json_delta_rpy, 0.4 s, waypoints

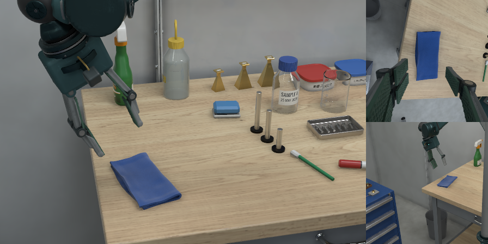R 844 371 148, -19 -32 -93, -47 -80 38, 85. Camera 153 1195 734, 48 -74 -47, -84 -54 0

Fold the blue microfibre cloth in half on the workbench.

{"arm": {"position": {"x": 0.1, "y": 0.9, "z": 6.5}, "rotation": {"roll": 0.1, "pitch": -0.2, "yaw": 0.3}, "grip": 0.79}}
